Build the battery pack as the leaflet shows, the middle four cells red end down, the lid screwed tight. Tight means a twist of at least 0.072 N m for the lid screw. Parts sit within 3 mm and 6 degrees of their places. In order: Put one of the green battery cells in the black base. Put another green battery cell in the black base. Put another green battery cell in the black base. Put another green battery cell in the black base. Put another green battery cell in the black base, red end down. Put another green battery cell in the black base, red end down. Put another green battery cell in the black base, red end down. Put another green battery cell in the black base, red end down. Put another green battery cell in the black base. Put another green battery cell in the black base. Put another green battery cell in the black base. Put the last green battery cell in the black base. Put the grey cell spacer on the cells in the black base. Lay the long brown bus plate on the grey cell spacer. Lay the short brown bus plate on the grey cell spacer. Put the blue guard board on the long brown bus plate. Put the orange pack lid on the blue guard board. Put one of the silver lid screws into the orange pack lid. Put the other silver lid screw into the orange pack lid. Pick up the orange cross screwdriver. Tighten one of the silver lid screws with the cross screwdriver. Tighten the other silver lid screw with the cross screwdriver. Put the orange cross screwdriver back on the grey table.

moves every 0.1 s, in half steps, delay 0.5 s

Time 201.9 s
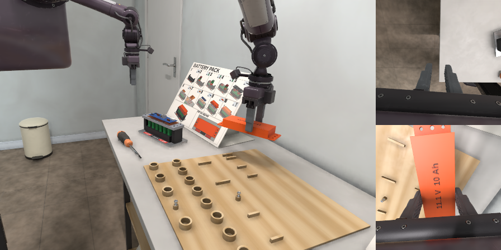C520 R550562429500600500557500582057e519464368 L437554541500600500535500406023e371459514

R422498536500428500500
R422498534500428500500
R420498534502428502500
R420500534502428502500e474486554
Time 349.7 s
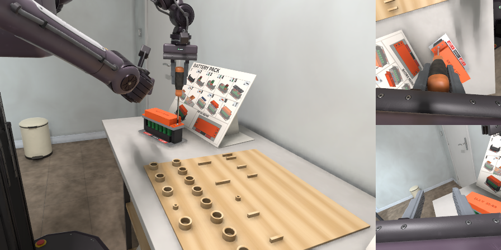C520 R455531449475509596594526522052e429483328 L493537465500600501400500495029e433438504

hold
L498506502500490500500
L498514502500480500500
L496514502500482498500
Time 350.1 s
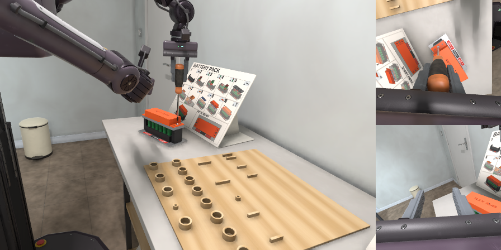C520 R455531449475509596594526522052e429483328 L493535465500600501400500491029e432437505

L496510502500486498500
L496508502
L498506502
L498504502
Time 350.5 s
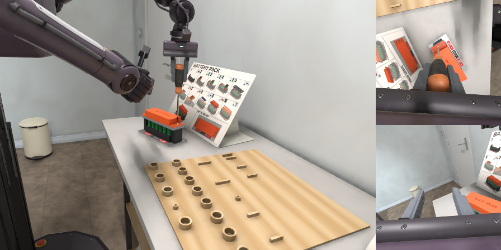C520 R455531449475509596594526522052e429483328 L493536465499600502401499485029e433438505

L498506502
hold
hold
L498506504500512500500
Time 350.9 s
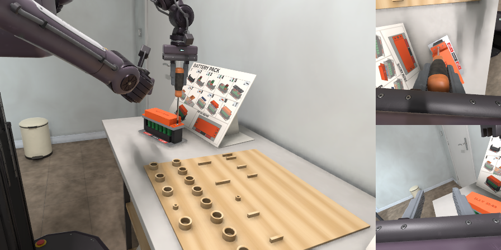C520 R455531449475509596594526522052e429483328 L493538465499600502403500477029e434440505

L498506504500524500500
L496506502500530498500
L496504502500530498500e504510500
L496504502500530500500
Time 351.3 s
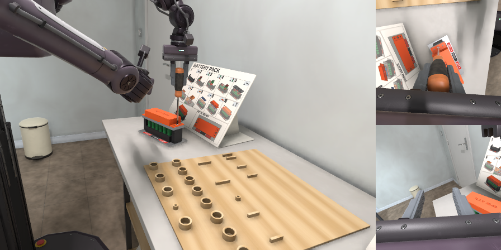C520 R455531449475509596594526522052e430483328 L493538465499600502403500477029e434440505

L498504502500530500500
L498504502500532500500
L498498502500498500500
L496498502
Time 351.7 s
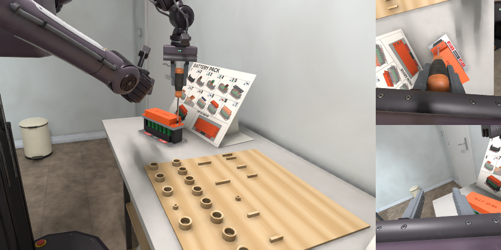C520 R455531449475509596594526522052e430483328 L493538465500600502400500494029e433439504

hold
hold
hold
L496494502500494500500
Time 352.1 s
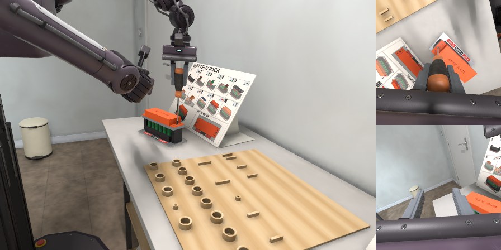C520 R455531449475509596594526522052e430483328 L493538465499600501401499512029e433439504

L496492502500490500500
L496492502500504500500
L498494502500522498500
L496494502500512498500
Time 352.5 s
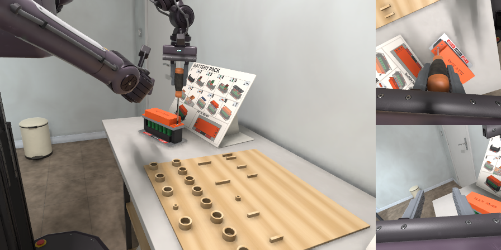C520 R455531449475509596594526522052e429483327 L493538465500600501400499506029e433440505

L496494502500494500500
L496488502500490500500
L496482502
L498486502
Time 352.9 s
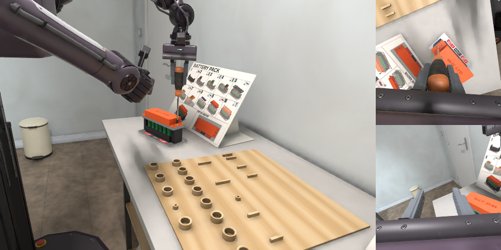C520 R455531449475509596594526522052e429483327 L493537465500600502400500507029e433439505

L496494502
hold
hold
L490478503498500500500
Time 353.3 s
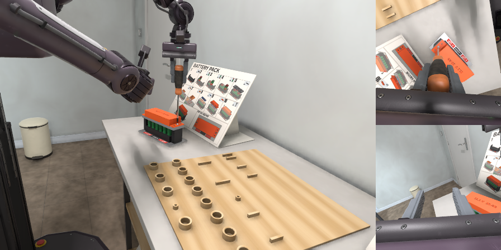C520 R455531449475509596594526522052e429483327 L493535465500600502400500506029e433438505

L483460506496496500500
L479466508496472500500
L477486510498446502500
L477496510500434502500
L475498507502430502500
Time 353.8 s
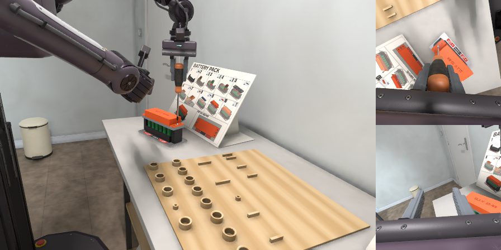C520 R455531449475509596594526522052e429483327 L493534465500600502400500506029e432437505

L471500509502430502500
L469500511500428500500
L467500513500428500500
L467498513500430500500e496504524
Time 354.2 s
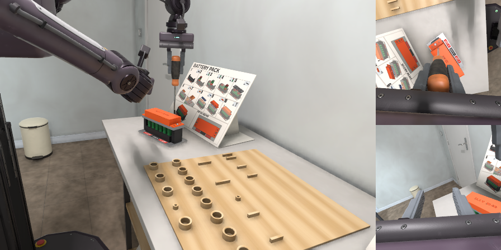C520 R455531449475509596594526522052e429483327 L489528466500600499401500485029e430435511

L467500511500430502500e492496517
R500498502 L469500511502430502500e494500517
R517494506505504492500 L469500511502430500500e492496517
R537488512508510485500 L471500511500434500500e492498517
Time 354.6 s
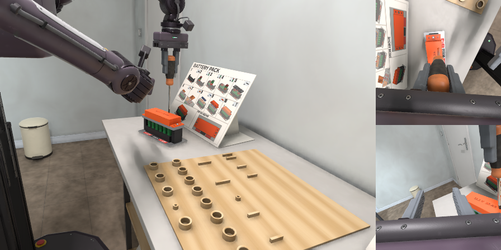C520 R455531449475509596594526522052e429483327 L484529468499600500423499436029e431438518

R558482520512516477500 L477498510500450500500e494504516
R570478523515518471500 L483498506500466502500e499508510
R562482519513516475500 L490498503500482502500e502504504
R543488516510512483500 L494500501
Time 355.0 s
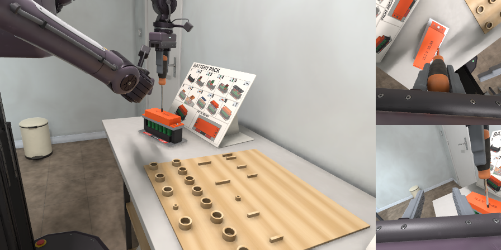C520 R455531449475509596594526522052e429483328 L477529470498600500467499406029e429438524

R518492524505508490500
R500496534
R491496547
R490500553500500500500
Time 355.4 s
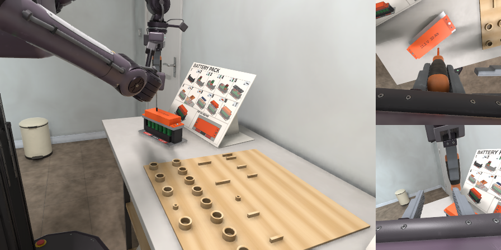C520 R467528453486504599599508514052e432485330 L473529472498600499506499400029e427438528

R492500555
R493500552
R493498546
R492498535500500500460 L496498500500500498500
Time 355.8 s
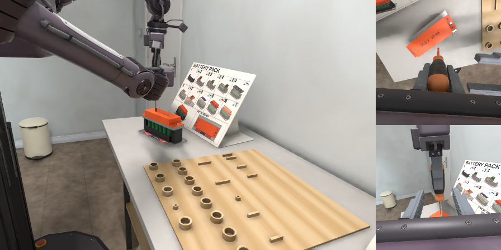C520 R473526458492500600600500508052e436488333 L472529472498600500508500400029e428438528

R494498519500500500460
R495498508500500500460
R498498502500500500460 L498498502
R498498500500500500467
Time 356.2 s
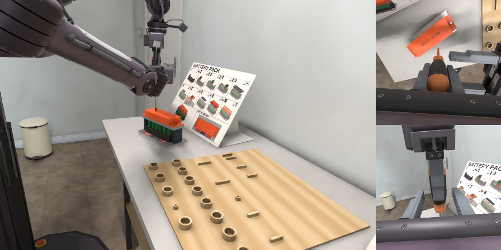C520 R472526470491500600600500509052e441493338 L472529472498600499508500400029e428438528

hold
hold
R496500502
hold
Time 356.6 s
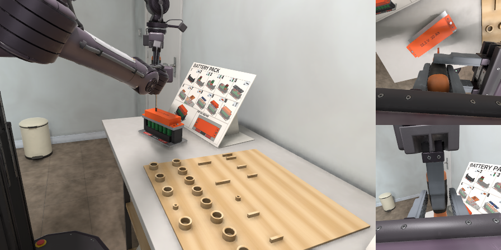C520 R472526474491500600600500509033e444495341 L472529472499600500508500400029e428438528

hold
hold
L498498502500500500523
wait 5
L496486502
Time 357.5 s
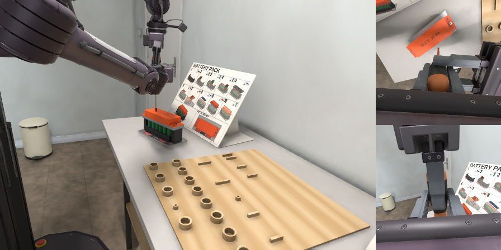C520 R472526474491500600600500509033e444495341 L472529472498600500508500400029e428438528

L496464502e487470491
L496434504e475452487
L495404508e473456493
L497418532492492501500
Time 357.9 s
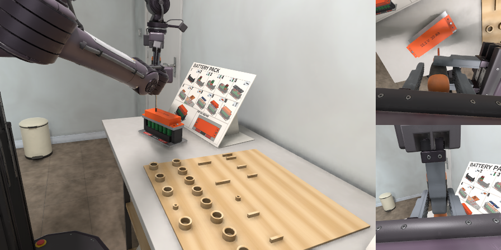C520 R472527474491500600600500509033e444495341 L472529472498600500508500400052e428438528

L500468578480478502500
L502508613472470501500
L503524625468468501500
R494502503492500497500 L502524619470470501500
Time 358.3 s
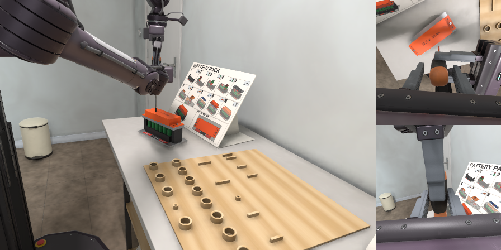C520 R472527474491500600600500509033e444495341 L472521472498600500508500400052e424432527

R482510496483496492500 L500522613472470501500e438546576
R471522491469490489500 L501520611472470501500e439544562
R461534488453486483500 L504520613472470501500e444544551
R457542488442484480500 L506520613472470501500
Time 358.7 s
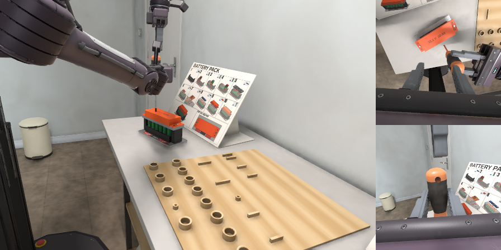C520 R472527474491500600600500509033e444495341 L473512486499599487522487403052e415433543

R455544487436482477500e538452526 L507520611472470501500
R453544485436482477500e548454543 L504518595476474500500
R454544481436482477500 L503512569484482498500
R456542477434482477500 L500504538492490501500
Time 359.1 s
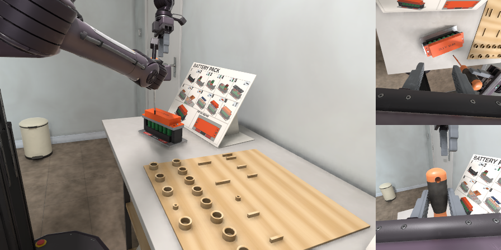C520 R469529474488514598599497512033e444491340 L475517513503593464543466416052e400444562

R460542476434482477500 L499498512
R464542476436482477500 L498498498500498500500
R468542477436484475500e551452652 Le506502499
R472538481442486478500e535456650
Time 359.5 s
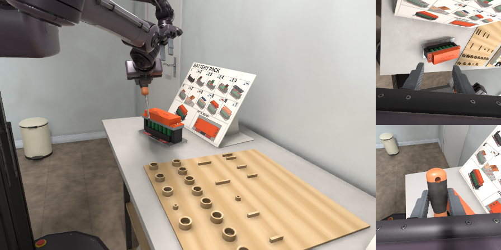C520 R459539472483558580596491528033e451482345 L477522536512584447560451437052e391453570

R477536486453488483500e514462634
R479544488471492489500e502476597
R481552490488496495500e499506552
R485558490e500530522
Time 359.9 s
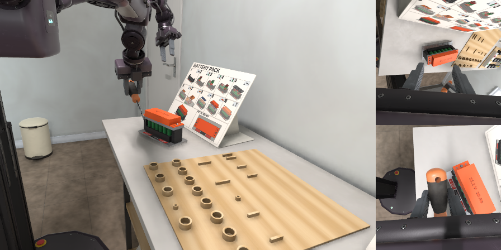C520 R451549467487591540589493545033e465473366 L477523542515582444563449442052e390454570

R491562493
R494564497e499550508
R496562500e497552510
R496562500e497542508
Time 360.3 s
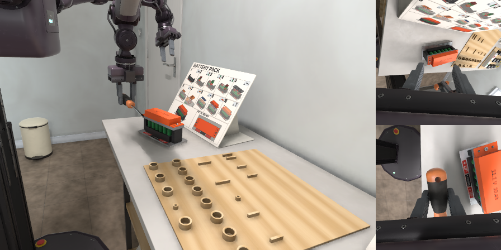C520 R446558464497600506584500554033e469465393 L477523542515582444563449442052e390454571

R498562498
R498558498
R498550498 L498498496
R498534496
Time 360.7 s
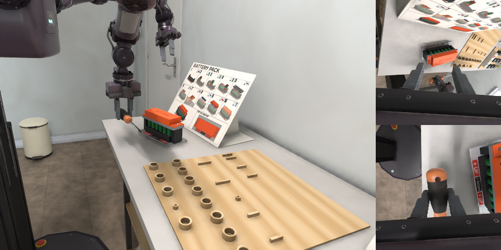C520 R444572463497600505584500554033e469474396 L477522541515582444563449442052e390454571

R498514498
hold
hold
hold
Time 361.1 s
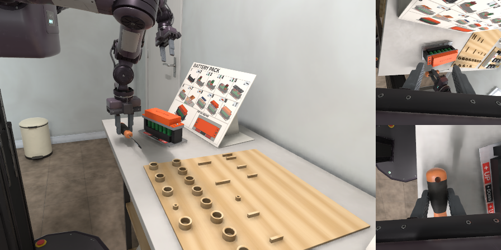C520 R444586463497600505584500554033e469483398 L477523542515582444563449442052e390455571

hold
R500498496
R501498494 L499496494
L499496492
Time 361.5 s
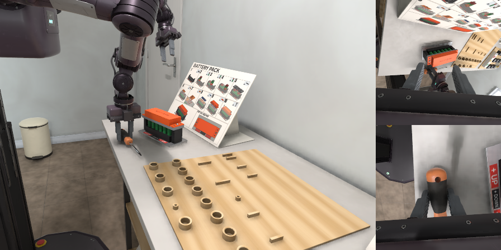C520 R444591463497600505584500554033e468485399 L477523542515582444563449442052e390455571

hold
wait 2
R498500498
R498504498
R498508498
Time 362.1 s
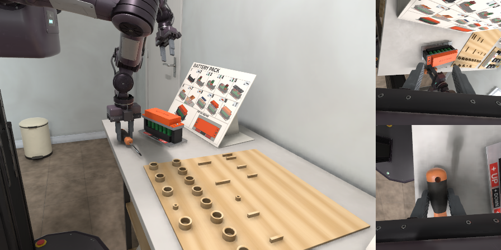C520 R444591463497600505584500554033e468485398 L477522541515582444563449442052e390454571

R500510498
R500506498
hold
hold
R498498498500500500515
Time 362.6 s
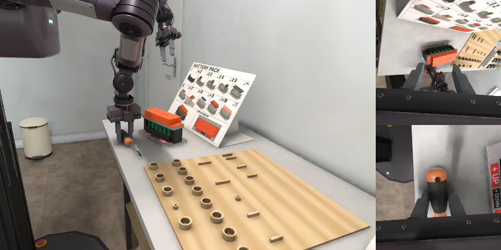C520 R444592463497600505584500554033e468486399 L477522541515582444563449442052e390455571

hold
hold
hold
R498494496
R498476496
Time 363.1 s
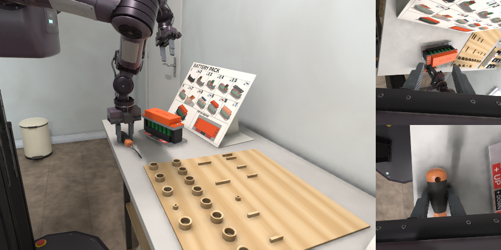C520 R444593463497600505584500554033e468487399 L477522541515582444563449442052e390455571

R498452498
R498424498e507454495
R498400500e507442491
R498392498e505438486
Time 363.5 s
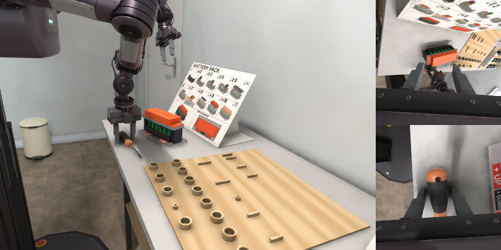C520 R444593463497600505584500554048e468487399 L477522541515582444563449442052e390455571

R498400496
R498424498
R498448498e498460500 L498498496
R498474498e497472506
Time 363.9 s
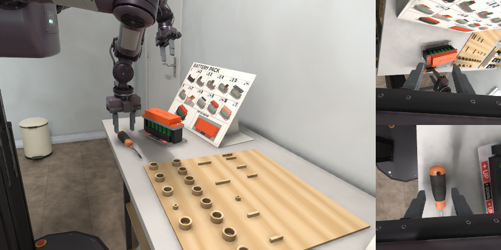C520 R444580463497600505584500554048e469481397 L477522541515582444563449442052e390454571

hold
hold
hold
hold
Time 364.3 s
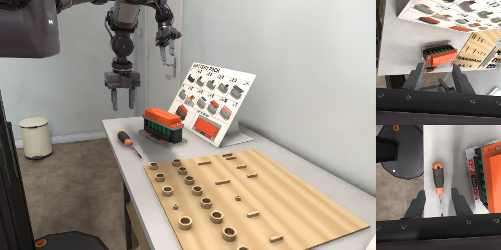C520 R444561463497600505584500554048e469469394 L477522541515582444563449442052e390455571

hold
hold
hold
hold
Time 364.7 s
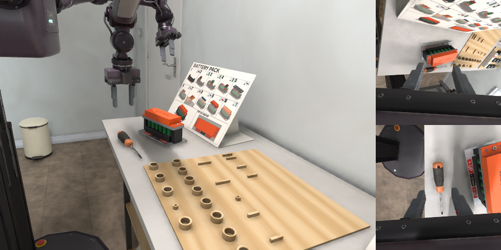C520 R444559463497600505584500554048e469465394 L477523541515582444563449442052e390454571

hold
hold
hold
hold
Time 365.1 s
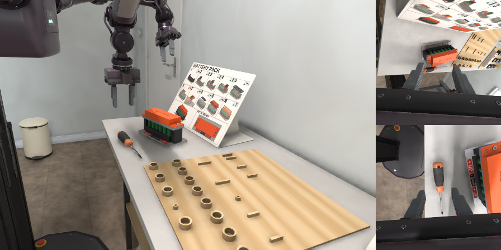C520 R444559463497600505584500554048e469465394 L477523541515582444563449442052e390454571

hold
hold
hold
hold
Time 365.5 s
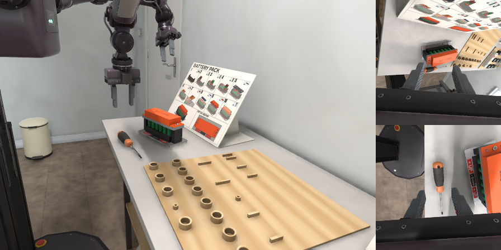C520 R444559463497600505584500554048e469465394 L477523541515582444563449442052e390454571

done
